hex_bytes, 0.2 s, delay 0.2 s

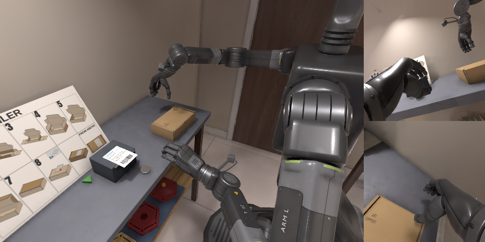R -97 418 868, 7 100 -4, -86 7 50, 75, tips 15 2 124, 21 91 125, 4 92 125, -12 92 122, -28 93 108. L -27 488 533, -64 45 62, 50 86 -12, 34, tips 15 -22 124, 21 -71 125, 4 -71 125, -12 -72 121, -27 -74 109. Base. Camera 1364, 1 55 84, 100 -1 0

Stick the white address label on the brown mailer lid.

80080080080080080037E8008008008008008008008008008008008008008008006F37C082693F75F886A5E800800800800800800800800800800800800800800800800800800
